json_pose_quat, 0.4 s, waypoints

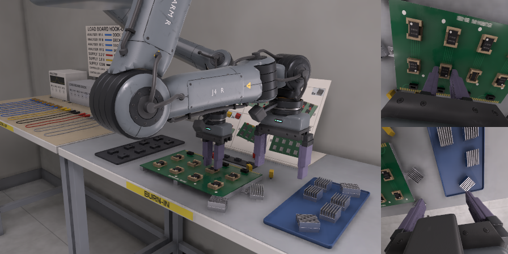R 247 -305 123, 0 0 -100, 0 -100 0, 94. L 319 -57 43, 0 0 -100, 0 100 0, 28. Base. Camera -408 -631 403, 71 65 -26, 68 -74 1
{"right": {"position": [0.247, -0.305, 0.123], "rotation": [0.000, 1.000, 0.000, 0.000], "gripper": 0.094}, "left": {"position": [0.319, -0.057, 0.043], "rotation": [0.001, 0.000, -1.000, -0.001], "gripper": 0.028}, "base": [0.000, 0.000, 0.000]}

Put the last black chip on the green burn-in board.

{"right": {"position": [0.247, -0.304, 0.124]}, "left": {"position": [0.327, -0.022, 0.073], "rotation": [-0.002, -0.004, -1.000, 0.001]}}
